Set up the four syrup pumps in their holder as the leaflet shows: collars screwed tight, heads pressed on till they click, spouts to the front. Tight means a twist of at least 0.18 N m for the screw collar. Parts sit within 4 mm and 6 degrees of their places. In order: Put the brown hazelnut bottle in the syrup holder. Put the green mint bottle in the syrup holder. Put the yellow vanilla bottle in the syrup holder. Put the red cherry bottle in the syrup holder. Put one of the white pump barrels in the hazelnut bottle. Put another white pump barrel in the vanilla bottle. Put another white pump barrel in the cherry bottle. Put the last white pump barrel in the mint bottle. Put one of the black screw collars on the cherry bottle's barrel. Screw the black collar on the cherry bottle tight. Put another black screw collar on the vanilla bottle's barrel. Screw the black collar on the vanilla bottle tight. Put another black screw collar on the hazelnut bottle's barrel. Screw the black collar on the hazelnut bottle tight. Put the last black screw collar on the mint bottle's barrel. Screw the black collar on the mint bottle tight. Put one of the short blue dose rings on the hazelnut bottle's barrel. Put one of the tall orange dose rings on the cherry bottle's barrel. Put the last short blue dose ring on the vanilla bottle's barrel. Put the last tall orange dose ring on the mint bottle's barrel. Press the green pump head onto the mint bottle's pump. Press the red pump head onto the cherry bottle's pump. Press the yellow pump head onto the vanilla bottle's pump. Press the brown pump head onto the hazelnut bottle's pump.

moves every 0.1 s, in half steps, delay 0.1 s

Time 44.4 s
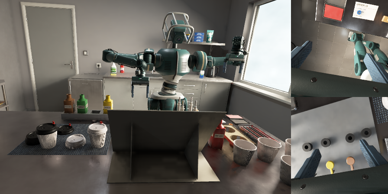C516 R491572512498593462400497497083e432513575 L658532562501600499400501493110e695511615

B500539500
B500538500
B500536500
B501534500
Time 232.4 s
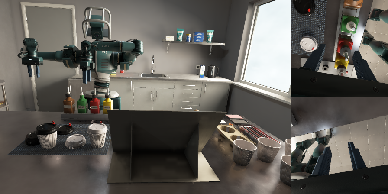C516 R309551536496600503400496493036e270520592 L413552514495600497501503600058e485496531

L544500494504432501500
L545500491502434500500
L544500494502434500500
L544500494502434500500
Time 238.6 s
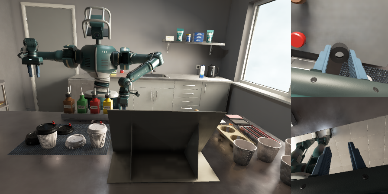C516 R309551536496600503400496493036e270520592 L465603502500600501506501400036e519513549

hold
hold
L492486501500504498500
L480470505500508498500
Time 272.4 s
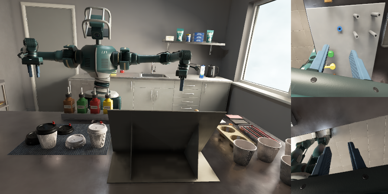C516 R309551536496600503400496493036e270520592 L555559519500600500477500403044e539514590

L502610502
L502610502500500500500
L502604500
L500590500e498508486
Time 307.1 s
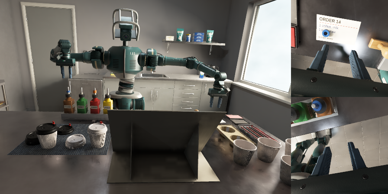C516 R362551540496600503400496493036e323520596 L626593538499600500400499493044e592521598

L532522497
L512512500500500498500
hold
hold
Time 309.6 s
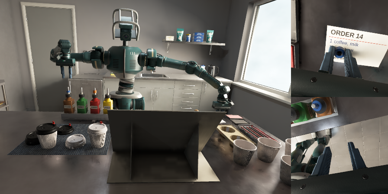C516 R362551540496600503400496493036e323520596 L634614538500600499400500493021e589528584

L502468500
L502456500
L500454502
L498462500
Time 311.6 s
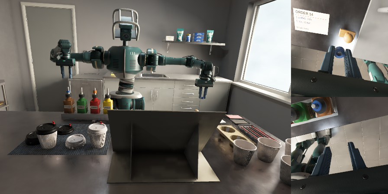C516 R362551540496600503400496493036e323520596 L596573535501600498400501493021e593518607

L396466495
L390480494
L388494492
L386498492e498490456
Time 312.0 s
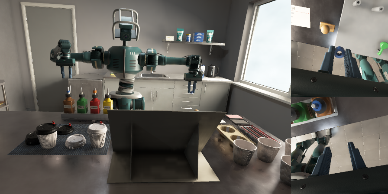C516 R362551540496600503400496493036e323520596 L578566534501600499400501493021e593518603

L384502493e493484451
L384500493
L384500493
L382500493
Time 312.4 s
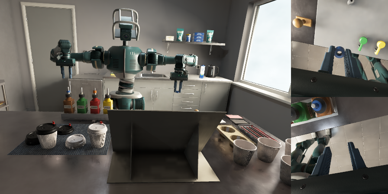C516 R362551540496600503400496493036e323520596 L551565533501600499400501493021e592515593

L381500491
L384500493e465476410
L384500493
L386498492
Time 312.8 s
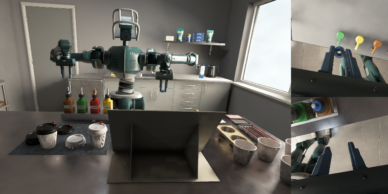C516 R362551540496600503400496493036e323520596 L526565531501600499400501493021e586512574

L386500492
L386500494
L386498494
L386494492e410478420
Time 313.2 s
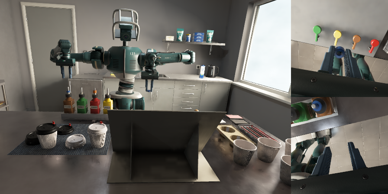C516 R362551539496600503400496493036e323520595 L503565529501600499400501493021e573508555

L386490492e407478429
L385486490
L386482492
L388480492
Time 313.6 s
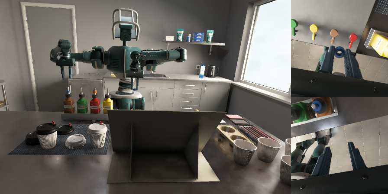C516 R362551540496600503400496493036e323520596 L479563528501600499400501493021e554504539

L388478494
L388478494e393482473
L392478494
L402482494
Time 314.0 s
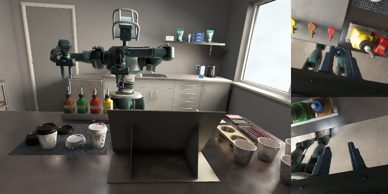C516 R362551539496600503400496493036e323520596 L455559526501600499400501493021e531502531

L424486495
L447488496
L473492498
hold
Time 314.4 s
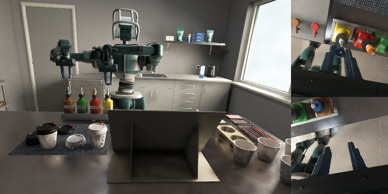C516 R362551540496600503400496493036e323520596 L439556525501600499400501493021e515500529

hold
hold
hold
L500506500
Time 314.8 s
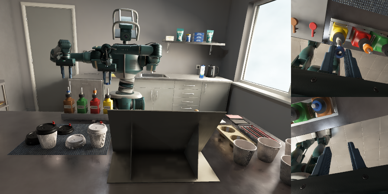C516 R362551540496600503400496493036e323520596 L438555525500600499400500493021e514500529

L502514500
L502520500
L502524502
L502522502
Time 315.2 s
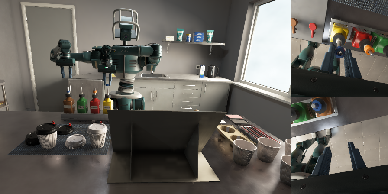C516 R362551540496600503400496493036e323520596 L438558525501600499400500493021e514501529

L502520500
L500516500
L500518500
L498522500
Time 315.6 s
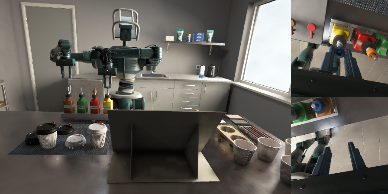C516 R362551540496600503400496493036e323520596 L438562525500600499400500493021e515504529

L500526500e496508499
L500528500e496508499
L500526500e496508499
L500520500
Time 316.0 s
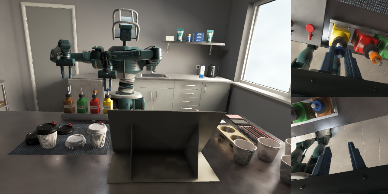C516 R362551540496600503400496493036e323520596 L438567525501600499400501493021e514505528

L500514500
hold
hold
hold
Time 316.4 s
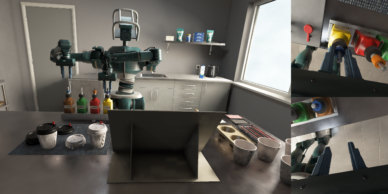C516 R362551540496600503400496493036e323520596 L438570525500600499400500493021e514507528

L500500500500500500517
hold
hold
hold
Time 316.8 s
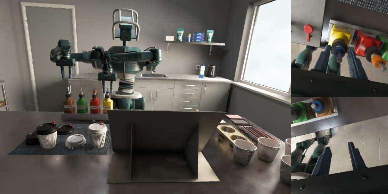C516 R362551540496600503400496493036e323520596 L438570526501600499400500493038e514507528

L500494500
L500484500
L500466500
L502444500
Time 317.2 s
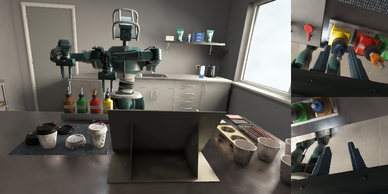C516 R362551539496600503400496493036e323520596 L438568526500600499400500493038e514506528

L506428497498500498506
L513420492496500499500
L530428483494500499500
L553446474494500499500
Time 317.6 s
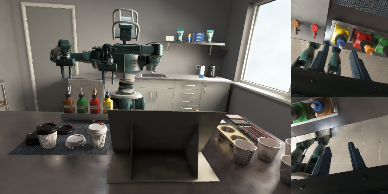C516 R362551540496600503400496493036e323520596 L440553524501600497400501493044e515500529

L574470465494500499500e566482511
L591486456492500499500e583490514
L600496453492500499500e589500517
L602500453492500499500e588510520
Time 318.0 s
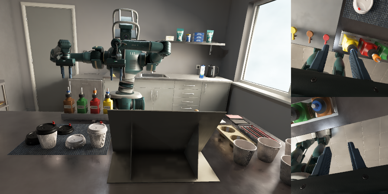C516 R362551540496600503400496493036e323520596 L456548517501600491400501493044e528495532

L602502453494500499500e584510524
L602500451494500499500e579508529
L602500451492500499500
L602500451492500499500
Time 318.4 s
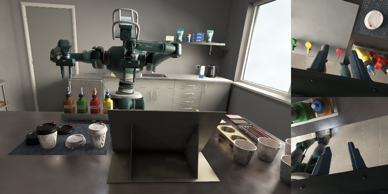C516 R362551540496600503400496493036e323520596 L477548507501599486400500493044e546497537

L600502453492500499500
L600500451492498497500
L600500451492498497500e552510535
L602500451492500499500e548508535
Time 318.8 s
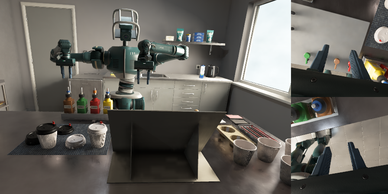C516 R362551540496600503400496493036e323520596 L498548497502598480400501493044e560501544

L602500451492500499500e544508536
L602502451492500499500
L596510454492500499500
L591524456492500499500
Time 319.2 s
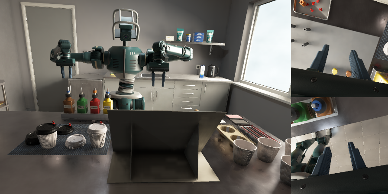C516 R362551540496600503400496493036e323520596 L519549486502597475400500493044e569503551

L583542460492500499500
L575560463492500499500
L570574468492500497500
L568580468490498497500e516528516
